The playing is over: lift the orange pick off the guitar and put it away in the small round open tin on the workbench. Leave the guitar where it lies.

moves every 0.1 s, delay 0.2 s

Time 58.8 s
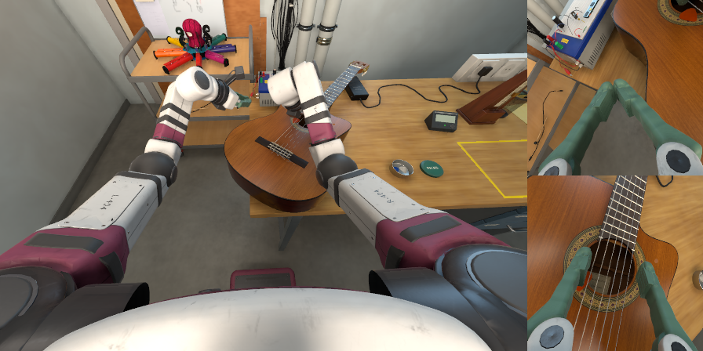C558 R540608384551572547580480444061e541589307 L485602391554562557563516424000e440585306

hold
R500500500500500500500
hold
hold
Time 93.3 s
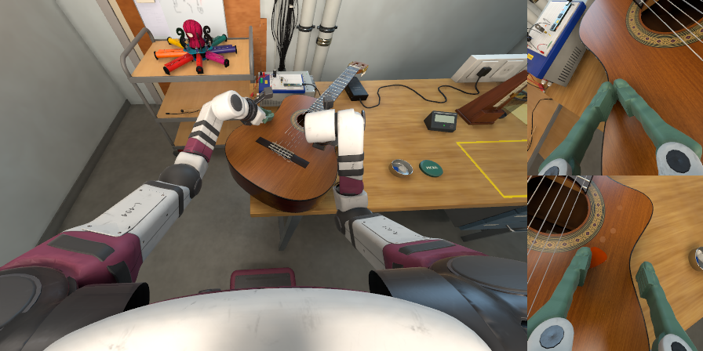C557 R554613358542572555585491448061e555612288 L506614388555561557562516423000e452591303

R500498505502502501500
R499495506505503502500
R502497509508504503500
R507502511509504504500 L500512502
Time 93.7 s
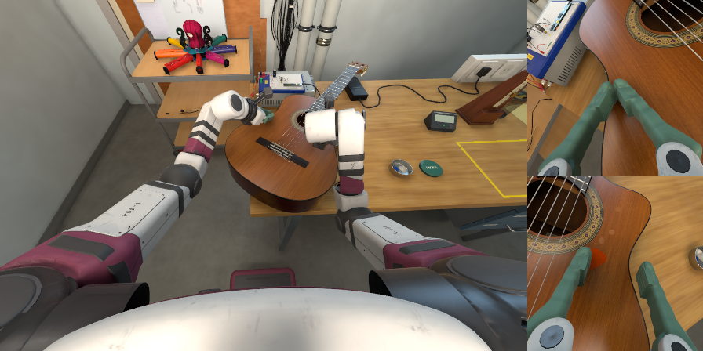C557 R553611359542571557584494445061e555612288 L506614388555561557562516423000e452591303

R509504513509505503500
R509505514509506503500
R507506512508505503500
R504505510506503502500
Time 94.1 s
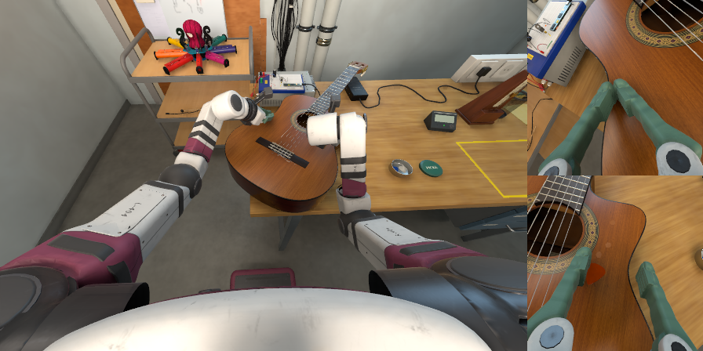C557 R557612363543564563579506439061e557613286 L506614388555561557562516423000e452591303

R500504508503502501500
R497504507
R496503506
R497502506
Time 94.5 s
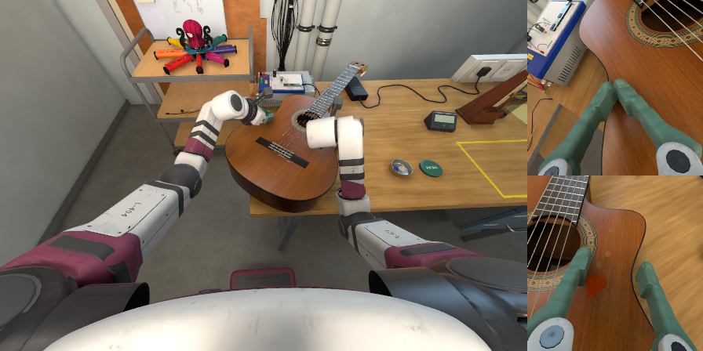C557 R557613365544562565577512437061e557614285 L506614388555561557562516423000e452591303

hold
hold
hold
R500501503497498498500
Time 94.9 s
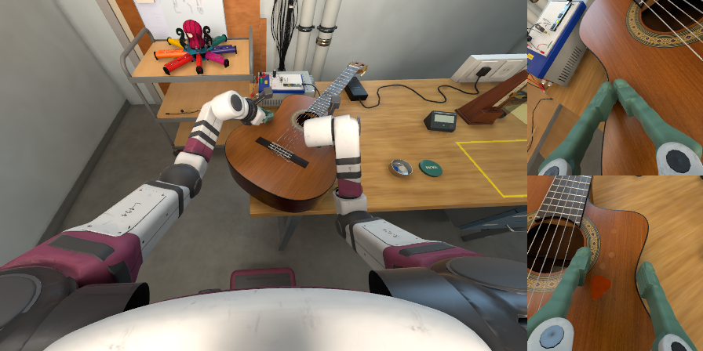C557 R556613366545561565577511437061e556614286 L506614389555561558562517424000e452591304

R501498501494497495500
R500497499492497493500
R497499497492497494500
R494502496495497496500
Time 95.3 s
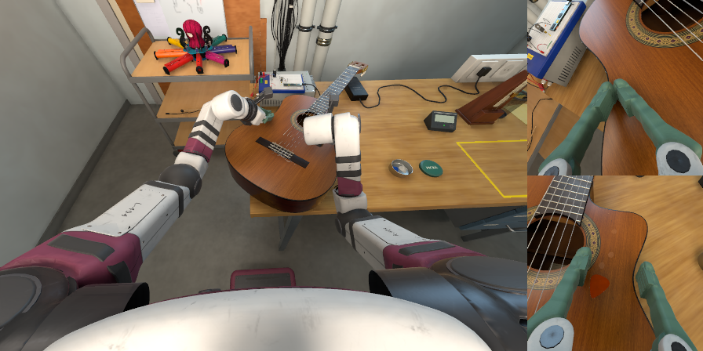C557 R556612365546563563579504438061e555613287 L506614388555561557562516423000e452591303

R495505496497498498500
R497507498 L499512502
R500508500499500500500
R504507501
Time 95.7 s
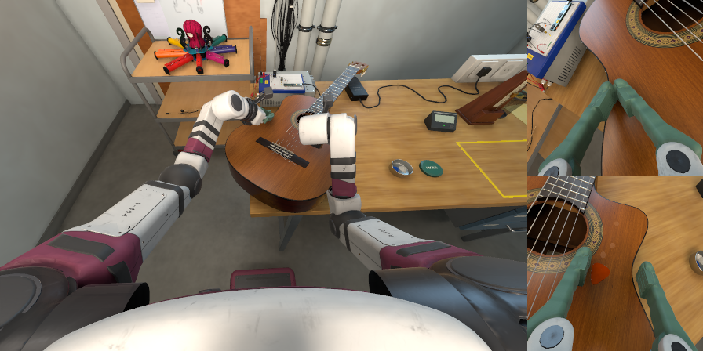C557 R554612362547564560581496441061e552614286 L506614388555561557562516423000e452591303

R506504500
R509504499
R510505499
R510505499
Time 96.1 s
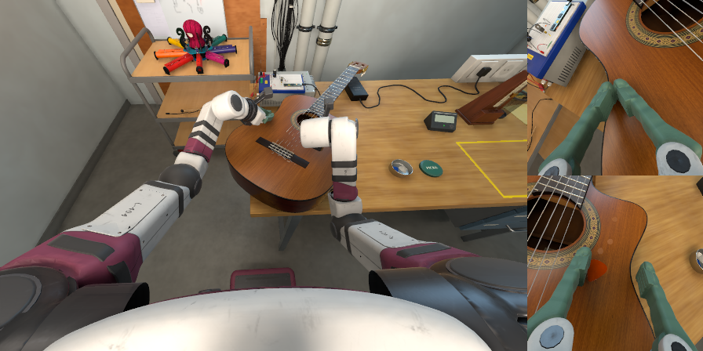C557 R556613361547564561581496442061e553615284 L506614388555561557562516423000e452591303

R511505498
R512505498
R512505498
R510504498
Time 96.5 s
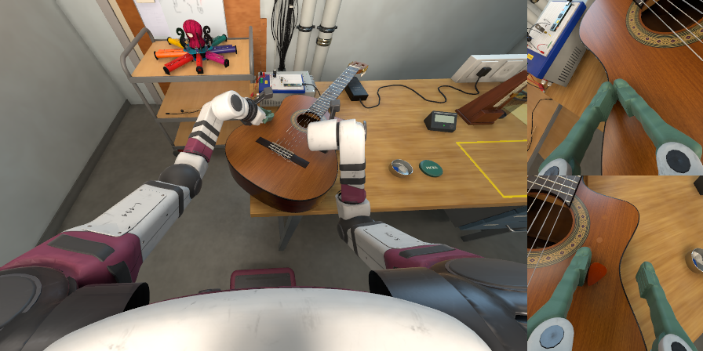C557 R559613359547564561581497442061e557615283 L506614388555561557562516423000e452591303

R510504499
R507504500
R506504501
hold
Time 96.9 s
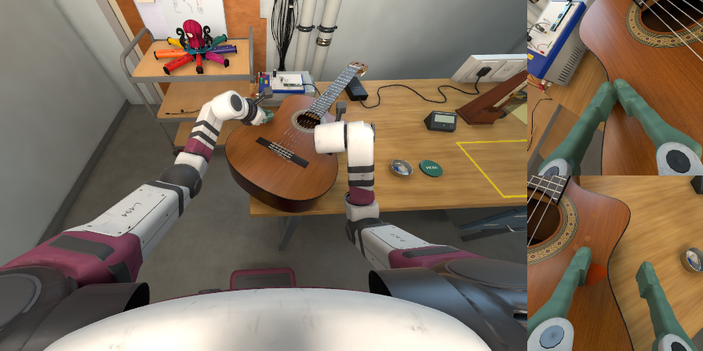C557 R563613357547564561581496442061e562615282 L506614388555561557562516423000e452591303

hold
hold
R503504502
R504504501
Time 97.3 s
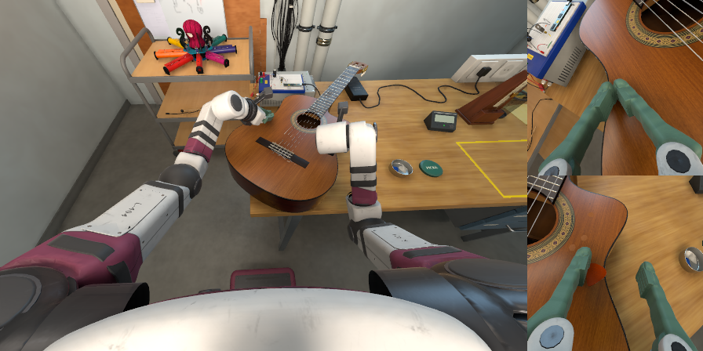C557 R563613357547564561581496442061e563615282 L506614388555561557562516423000e452591303

R505504501
R505504501
R504504501
R503504501
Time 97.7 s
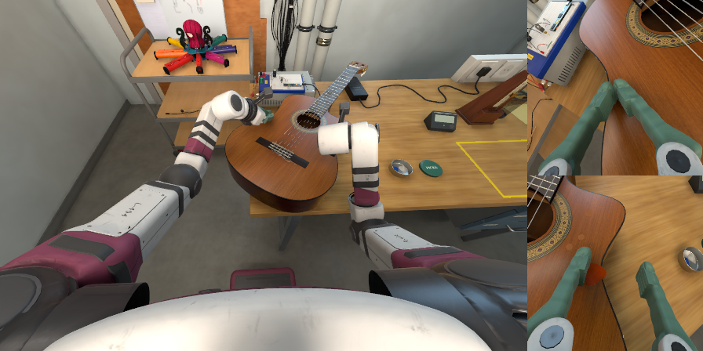C557 R564613356547564561581496442061e564615282 L506614388555561557562516423000e452591303

hold
R502504502
hold
hold
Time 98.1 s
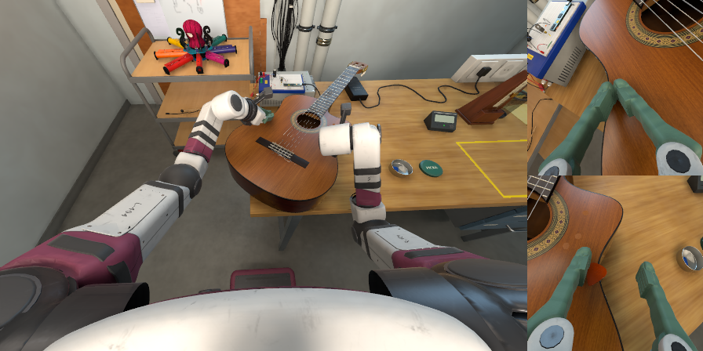C557 R565613356547564561581496442061e565615281 L506614388555561557562516423000e452591303

hold
R502504502
hold
R502504502
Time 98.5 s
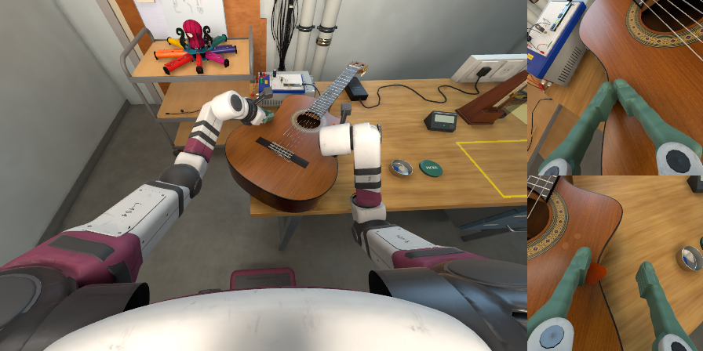C557 R565613356547564561581496441061e565615281 L506614388555561557562516423000e452591303

hold
R502504503
R502504503
hold
hold
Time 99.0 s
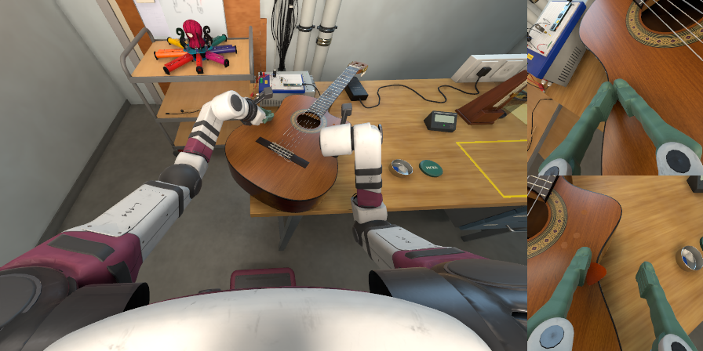C557 R565613355547564561581496442061e566615281 L506614388555561557562516423000e452591303

R501501504 L499509502
R500497505 L499506502
R500491507 L500499502
R500487508 L499491502499500501540
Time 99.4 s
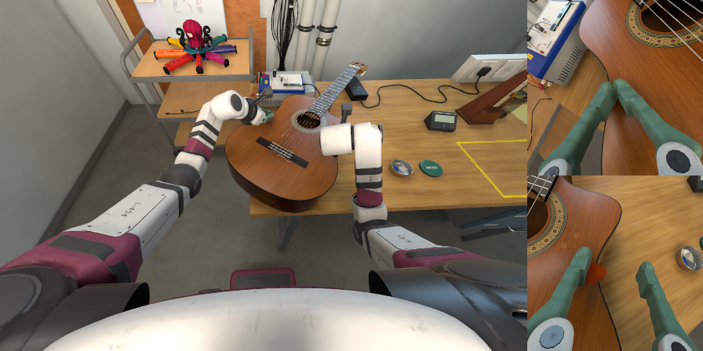C557 R565613355547564560581496442061e566615281 L506614388555561557562516423000e452591303

R503488511502499498500 L495480500500500500540
R506489512505498496460 L490473497500500500540
R506490509507498495460 L482472492500500500540
R504493507507498496460 L475473490500500500540
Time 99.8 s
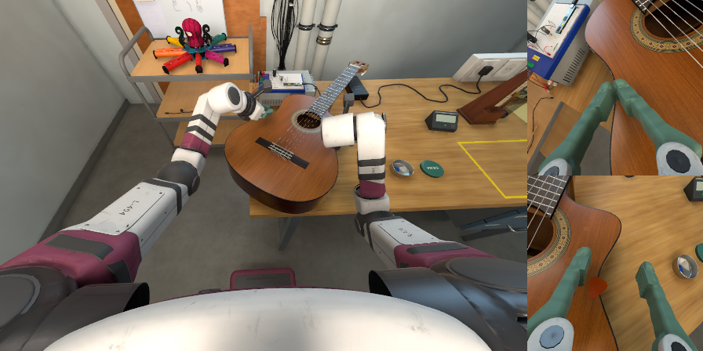C558 R567607359548561563582495443061e567611284 L503606387554562556562515423000e450589303

R502496504505498497500 L471478489500500500540
R501498503503499498460 L471483489500501500540
R500499501501500499461 L473489489499501500539
R500500500 L476492489
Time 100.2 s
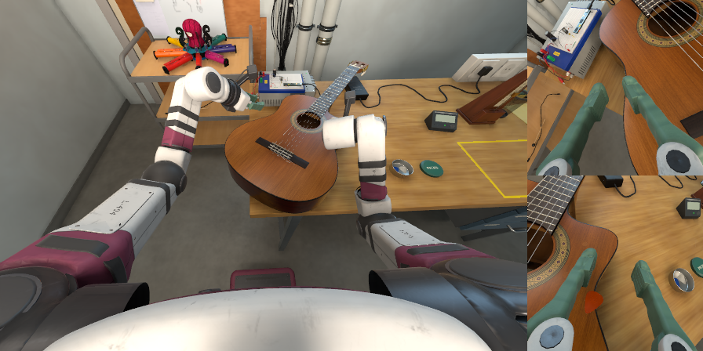C558 R568605362549554568583495444043e568612283 L493597383554562557562516423025e444590303

L483495491500500500500
L490497495
L495499498
hold
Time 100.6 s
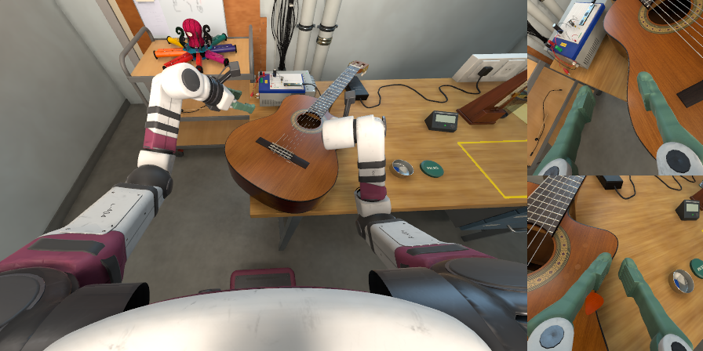C558 R568605362550554568583495444008e568612283 L484594379554562557562516423060e435591301

hold
hold
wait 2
R499500500
hold
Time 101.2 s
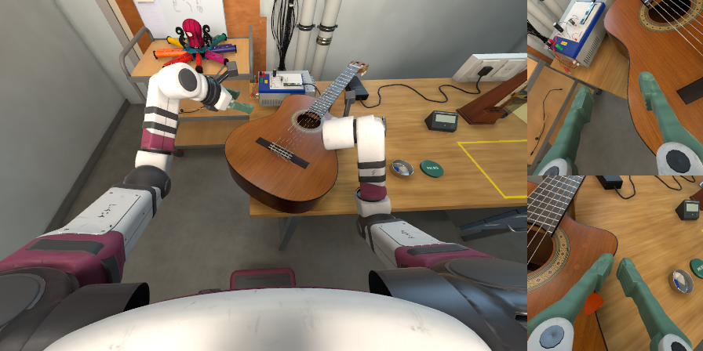C558 R568605362550554568583495444007e568612283 L483594379554562556562516423060e434591301

hold
L500500500
hold
hold
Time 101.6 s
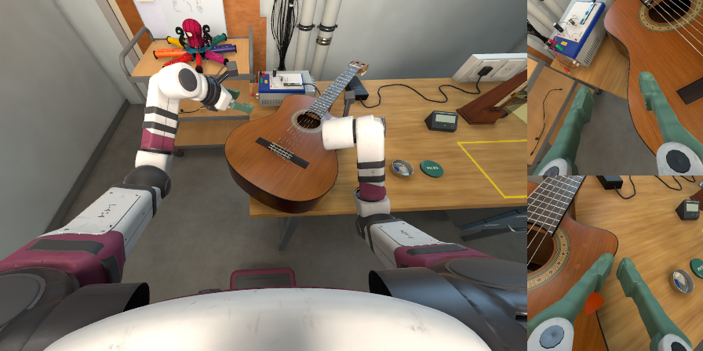C558 R568605362550554568583495444007e567612283 L483594379554562556562516423060e434591301

R501500500501499499500
R502498503502499498500
R504496507503499497500
R505494510505498496500
R507491513506498494500
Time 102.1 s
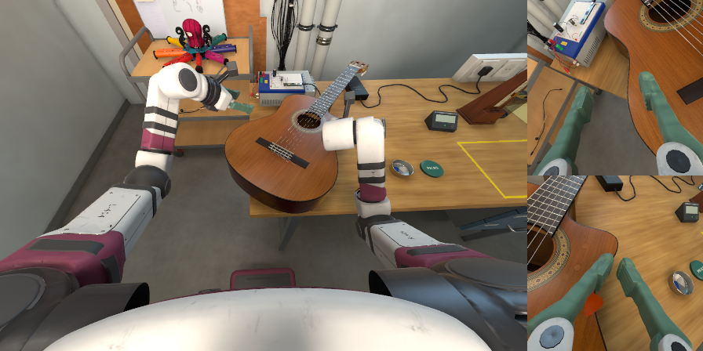C558 R568605362550552569583495445007e568613283 L483594379554562556562516423060e434591301

R508489516507497492500
R509486518509496490500
R510484519510495489500
R509482521511494487500
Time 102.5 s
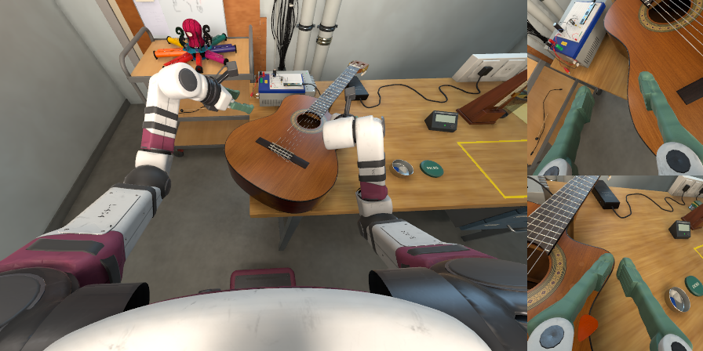C558 R571601368552542575584492447007e569612283 L483594379554562556562516423060e434591301

R508479522512493485500
R506478521513492483500
R503478520513490481500
R499478519513489480500
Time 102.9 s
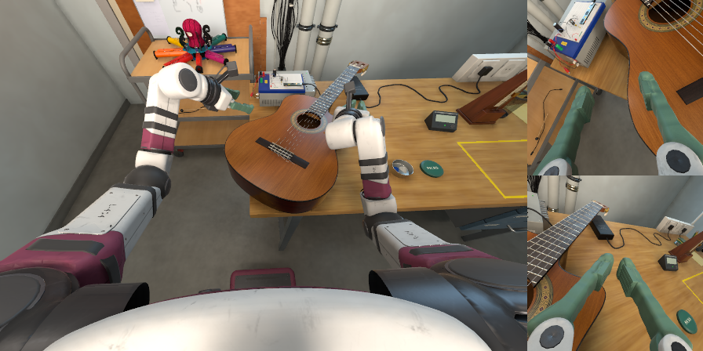C558 R575593378551519584586483452007e572611283 L483594379554562556562516423060e434591301

R496479517513488478500
R492482514512487477500
R487486512511485476500
R484490510510484475500
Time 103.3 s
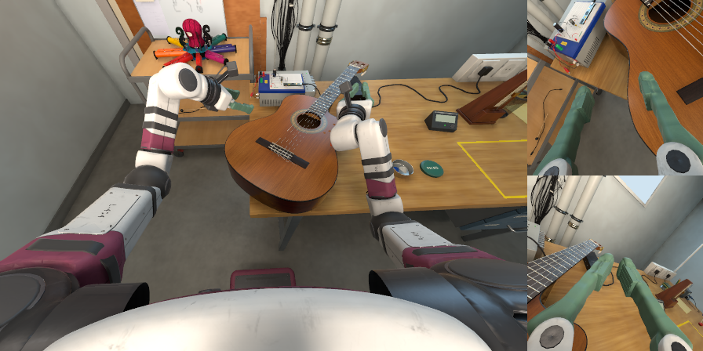C558 R575582387535485592584462462007e577610281 L483594379554562556562516423060e434591301

R482497507509483475500
R482504504507482474500
R483511500506481474500
R485516496505481475500
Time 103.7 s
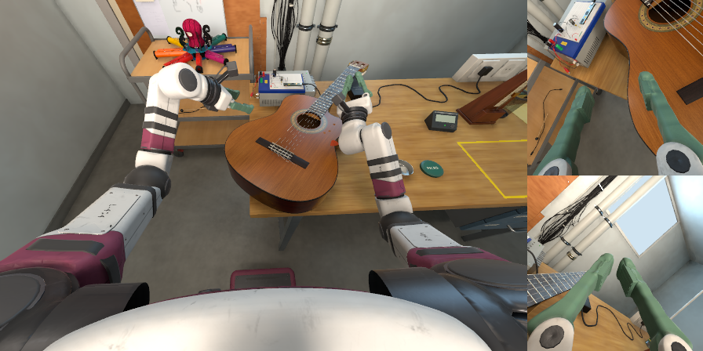C558 R569579391508466594575440472007e580609280 L483594379554562556562516423060e434591301

R486521491503481476500
R488525486503480477500
R491528482503480478500
R495528478502480480500
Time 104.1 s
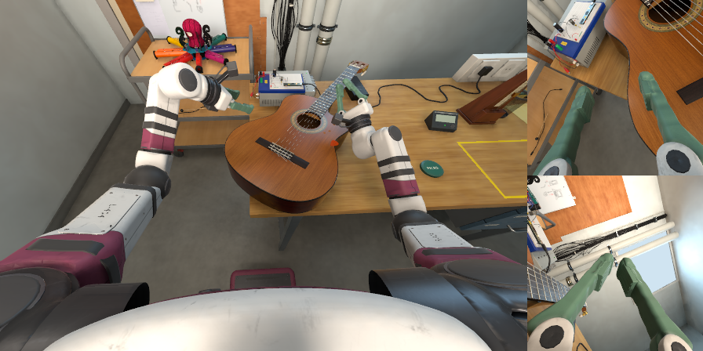C558 R561587389464465586551415486007e588605279 L483594379554562556562516423060e434591301

R498529474501480482500
R501528471500481484500
R505525470500482486500
R508521470500483487500
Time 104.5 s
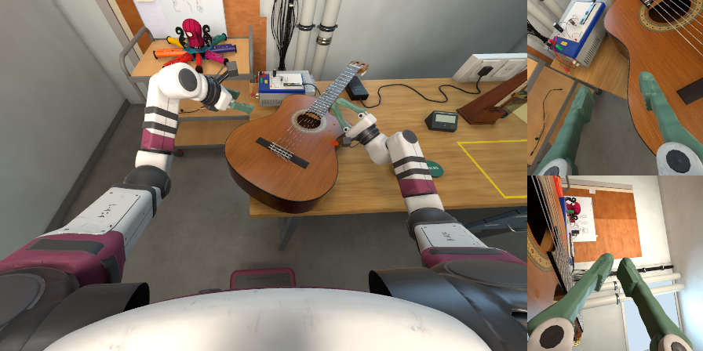C558 R559598380436475572530405494007e592602279 L483594379554562556562516423060e434591301

R510518471501484489500
R511515472500485491500
R511512473500486493500
R511509475500488494500
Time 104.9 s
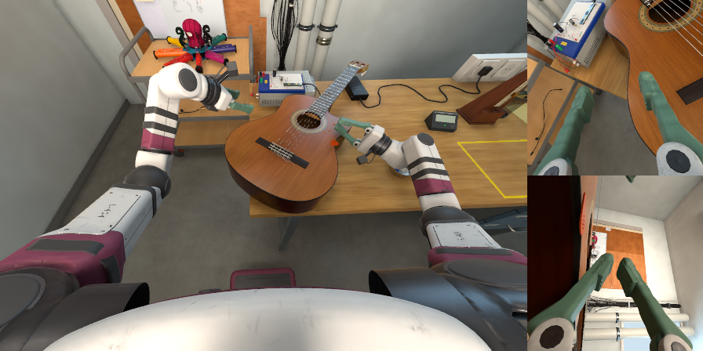C558 R563608366415490551511401499007e597597279 L483594379554562556562516423060e434591301

R510507478500490495500
R509505481500492496500
R507504485500493498500
R505503489500495499500
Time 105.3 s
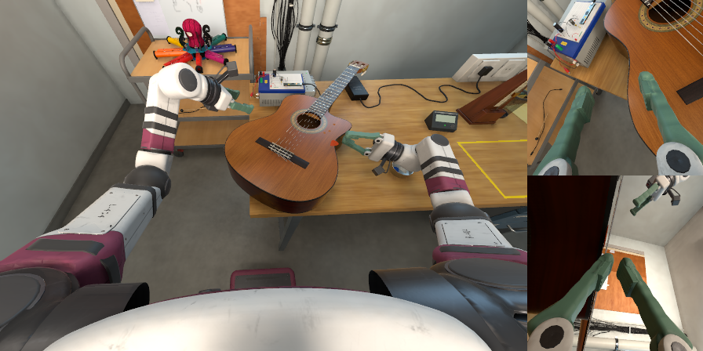C558 R567612357408497538503400500007e600594279 L483594379554562556562516423060e434591301

R503501494500497499500
R501500497
hold
hold
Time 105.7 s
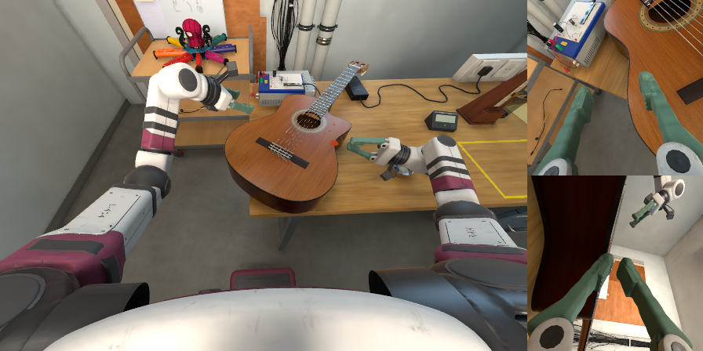C558 R570613352405500532500400500007e600593280 L483594379554562556562516423060e434591301

R495503502
R490506504
R488506504
R489505503
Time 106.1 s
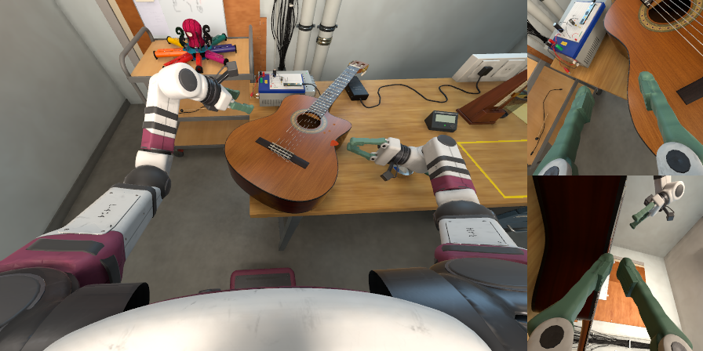C558 R569614352405500531500400500007e600593280 L483594379554562556562516423060e434591301

R491504502
R492502502
R493500502
R495500501
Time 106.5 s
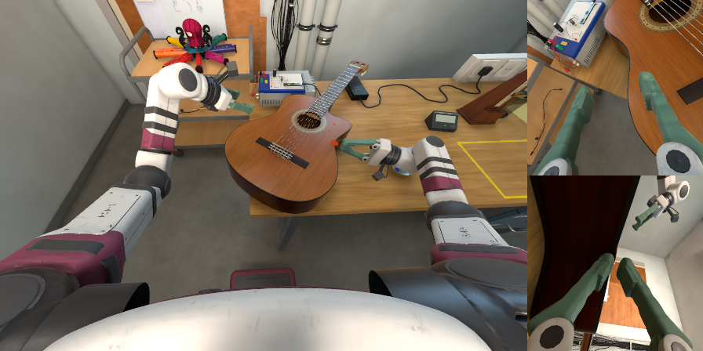C558 R564616353405500531500400500007e597596281 L483594379554562556562516423060e434591301

hold
hold
hold
R499499500
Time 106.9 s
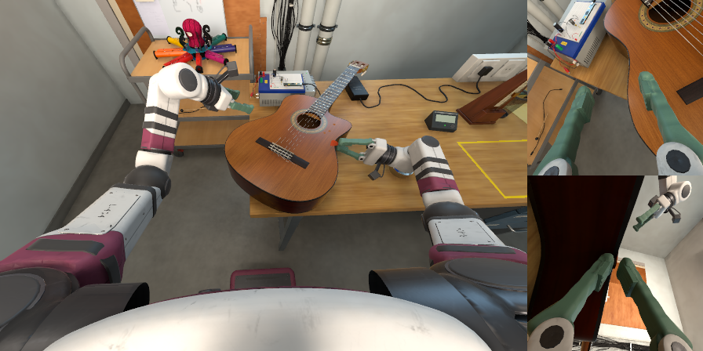C558 R562616354405500531500400500007e597596280 L483594379554562556562516423060e434591301

R498499500
R497500501
R496500501
R497500500
R498500500
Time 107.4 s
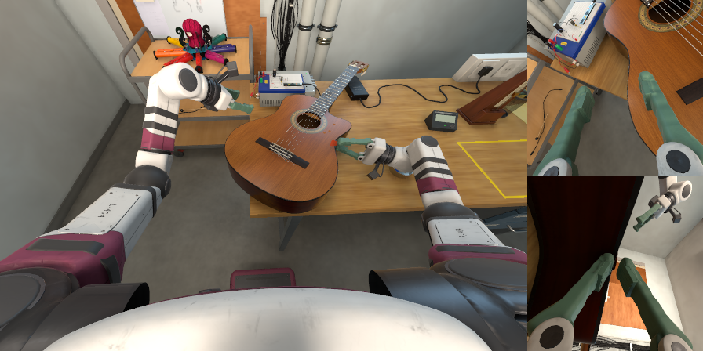C558 R561616354405500531500400500007e597597280 L483594379554562556562516423060e434591301

hold
R498499500
hold
R500500500
